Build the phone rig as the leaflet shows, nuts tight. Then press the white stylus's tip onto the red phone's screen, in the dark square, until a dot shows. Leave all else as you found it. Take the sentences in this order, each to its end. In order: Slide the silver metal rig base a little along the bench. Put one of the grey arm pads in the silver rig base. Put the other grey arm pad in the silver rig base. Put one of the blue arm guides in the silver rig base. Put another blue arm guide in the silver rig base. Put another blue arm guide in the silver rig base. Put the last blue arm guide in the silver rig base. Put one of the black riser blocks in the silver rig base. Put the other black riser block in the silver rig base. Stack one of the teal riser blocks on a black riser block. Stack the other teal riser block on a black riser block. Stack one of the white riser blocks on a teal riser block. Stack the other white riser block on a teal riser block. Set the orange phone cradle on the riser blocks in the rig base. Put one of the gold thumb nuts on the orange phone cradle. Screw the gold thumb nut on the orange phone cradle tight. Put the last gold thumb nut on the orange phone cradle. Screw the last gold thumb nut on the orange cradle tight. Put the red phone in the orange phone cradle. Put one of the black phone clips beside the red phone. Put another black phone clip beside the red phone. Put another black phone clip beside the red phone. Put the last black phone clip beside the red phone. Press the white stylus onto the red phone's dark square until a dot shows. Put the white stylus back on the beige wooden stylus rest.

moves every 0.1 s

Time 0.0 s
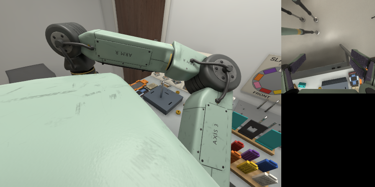C539 R460573316500600500454500589120e548533307 E563539

hold
R500497500
R500491500e500491500
R500482500e500482500
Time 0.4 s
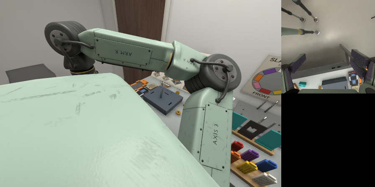C539 R460572315500600500454500589120e547534306 E563539

R500475500e500476500
R500474500e499476499
R500475500e499477499
R500477500e500478500
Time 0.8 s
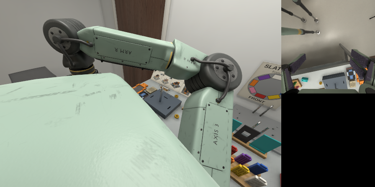C539 R460571315500600500454500589120e547533306 E563539

R500478500e500478500
R500480500e500479500
R500485500e501481501
Re501489502
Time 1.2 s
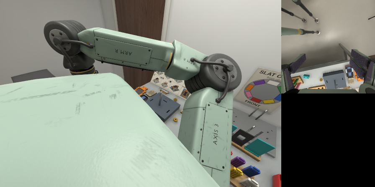C539 R460572315500600500454500589120e547532306 E563539

hold
hold
hold
hold
R500499500 E497500
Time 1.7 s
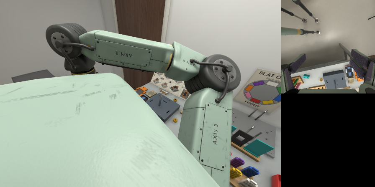C539 R460573315500600500454500589120e548533307 E563539

E482499
E454498
E419496
E386495
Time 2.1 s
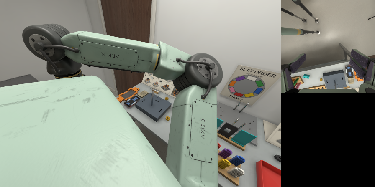C538 R452573311500600500446500584120e540533311 E557539

E363494
E352493
E355494
E370494
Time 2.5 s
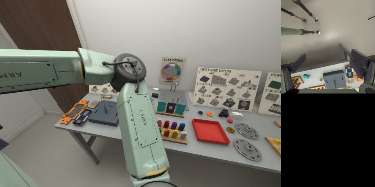C537 R413574266500600500407500537120e484534317 E521537

E397496
E434497
hold
hold
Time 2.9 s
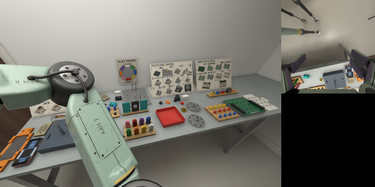C536 R405574234500600500400500503120e455534306 E502536

hold
hold
hold
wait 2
B506499505
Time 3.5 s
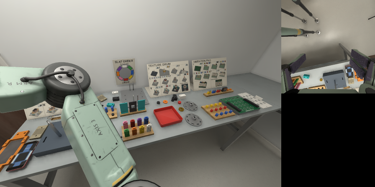C536 R405574231500600500400500500120e453534305 E500536

B519497516
B535495530
B548493540
B557492548
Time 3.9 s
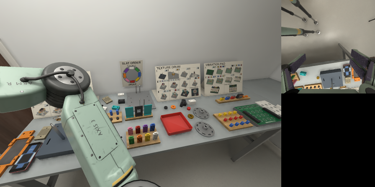C536 R405574231500600500400500500120e455534303 E500536

B562492551
B559492549
B550493543
B539494534
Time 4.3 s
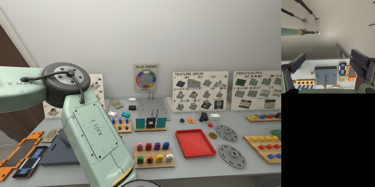C536 R405574231500600500400500500120e454534303 E500536

B525496522
hold
hold
hold
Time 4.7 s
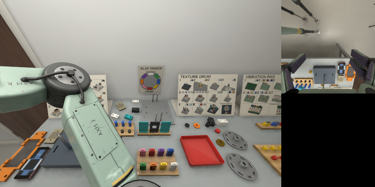C536 R405574231500600500400500500120e453534305 E500536

hold
hold
hold
hold
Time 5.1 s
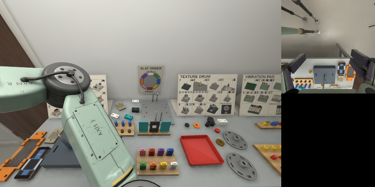C536 R405574231500600500400500500120e453534305 E500536

hold
R507496507500500500460e501508507
R516493515500500500460e505515515
R527495528500500500460e518518526
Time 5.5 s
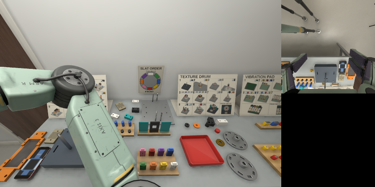C536 R409572235500600500400500500111e454537308 E500536

R535501536500500500460
R541506542500500499460e547512534
R544509544500500499460e553515533
R546510544500500499464e555520531
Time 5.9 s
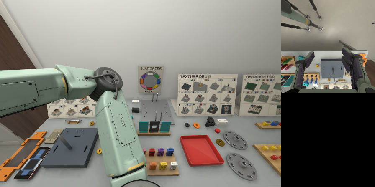C536 R424574250499600500400499500081e471543321 E500536

R546511545e563518526
R545510545e576509518
R545510545e588502508
R546509545e592502498
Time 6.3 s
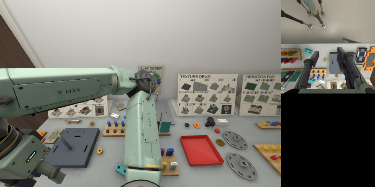C536 R445579270499600499400499500054e501549329 E500536

R547510547e595503488
R546510546e594502476
R545510545e590498463
R545510545e581502458
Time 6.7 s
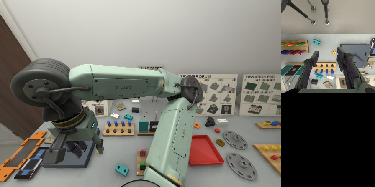C536 R463583289499600499400499500054e540550321 E500536

R545509545e571501453
R545510546e561502451
R546510546e550502451
R547510547e543502452
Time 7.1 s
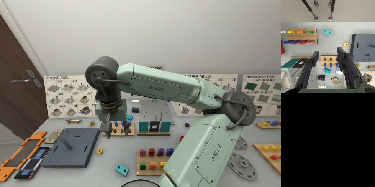C536 R482587308500600499400500500054e566552302 E500536

R546509548e533496454
R545509546e524501465
R545510547e517500471
R545511548e513503479
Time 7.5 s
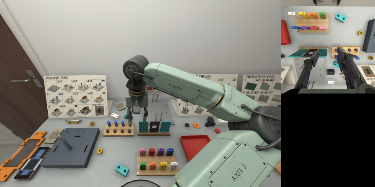C536 R501591326499600499400499500054e577553286 E500536

R545510547e509505486
R545510546e506499488
R545511547e504499492
R543510545e502504499
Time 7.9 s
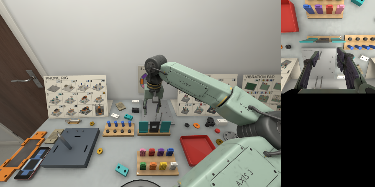C536 R517595343499600499400499500054e580554281 E500536

R541512543
R533513534
R524515525
R512515514
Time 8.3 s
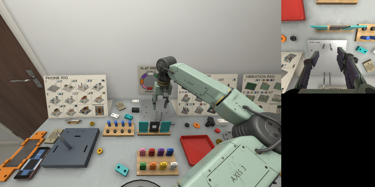C536 R531600356499600499400499500054e580558284 E500536

R504515506
R500510502
hold
hold
hold
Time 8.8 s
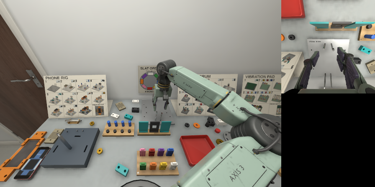C536 R532604358500600500400500500054e580560284 E500536

hold
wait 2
R500511500
R500522500
R500531500
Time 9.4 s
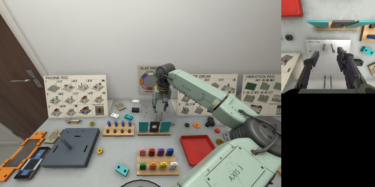C536 R532609358500600500400500500054e581562284 E500536

R500531500
R500527500
R500518500
R500510500
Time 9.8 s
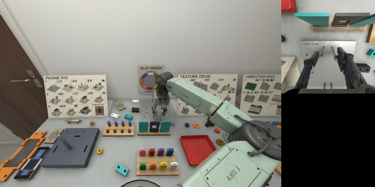C536 R532619358500600500400500500054e582567284 E500536

hold
hold
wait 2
R500500500500500500479
hold
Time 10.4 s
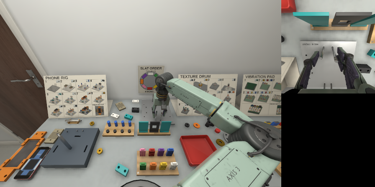C536 R532620358500600500400500500053e582568284 E500536

hold
hold
hold
hold
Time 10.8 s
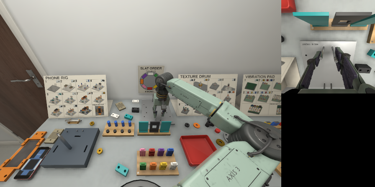C536 R532620358500600500400500500042e582568284 E500536

hold
hold
hold
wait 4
R500500496
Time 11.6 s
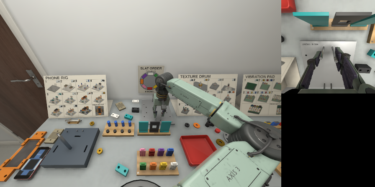C536 R532620358500600500400500500041e582568284 E500536

R500500492
R500500487
R500500484
R500500482498500500500
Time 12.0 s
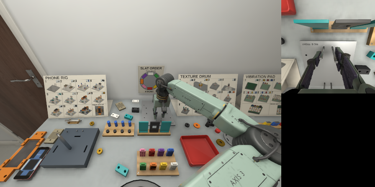C536 R532620355500600502400500500041e584568281 E500536

R500500484
R500500484
R500500485
hold
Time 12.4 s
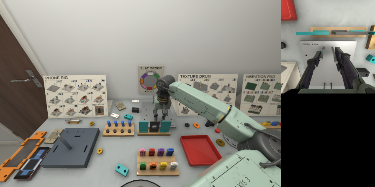C536 R532620351500600502400500500041e585568277 E500536

R500500494498500500514
R500500496498500500512
hold
R500500500
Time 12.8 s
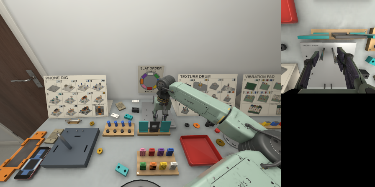C536 R532620350500600500400500500054e585568277 E500536

R500500501
hold
hold
hold
R500491500
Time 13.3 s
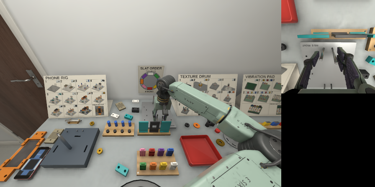C536 R532620350500600500400500500054e585568277 E500536

R500481500
R500475500
R500474500
R500472500
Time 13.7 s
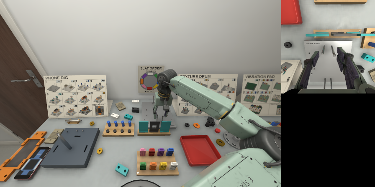C536 R532611350500600500400500501054e584564277 E500536

R496470499500501500540
R484469498500505500540
R469470497500509500540
R452479494500514500536
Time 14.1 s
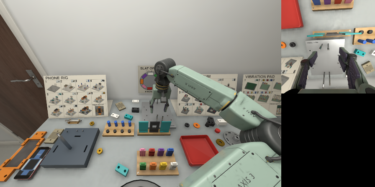C536 R526598349500600500400500507069e581556280 E500536

R442490493499517500500e479475524
R436498492499518500500e475475527
R436502492500519500500e473482531
R436504492500519501500e473496537
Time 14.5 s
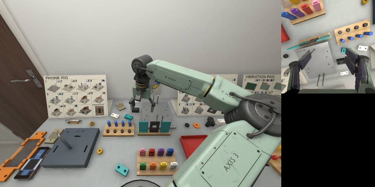C536 R501596346501600500405501531097e571547291 E500536

R434503492500519501500e468500541
R434503492500519501500e464505543
R435503491500519501500e460499538
R434504491500519501500e456503539
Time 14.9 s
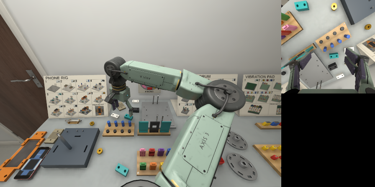C536 R478597343501600500415501553097e557547308 E500536

R435505492500519500500e452502536
R436504493500518501500e449503533
R435503492501519501500e446505530
R436503491501519501500e445502524
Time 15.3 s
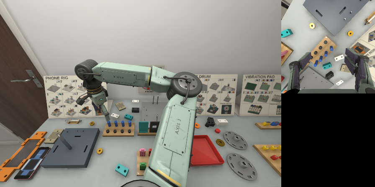C536 R448599340501600500434501576097e536548322 E500536

R435504492500519501500e441500519
R436503493500518501500e441506517
R435502493501519501500e438509514
R435503493501519501500e438503507
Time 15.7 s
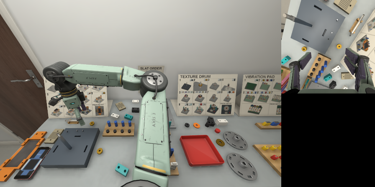C536 R424600336501600499454501589097e510549329 E500536

R435503493501519501500
R435504492500519501500
R435505492500519501500
R437510493501518501500
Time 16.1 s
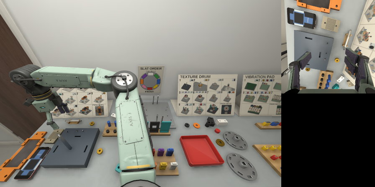C536 R394602333501600499483501598097e484550328 E500536

R443517494501516501500
R456526496501513501500
R469534497501510501500
R483537499
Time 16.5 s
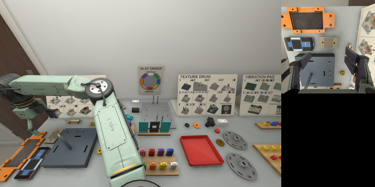C536 R375611330501600499502501600097e465555323 E500536

R492535501501502501500
R498528502
R500520501
R501510500
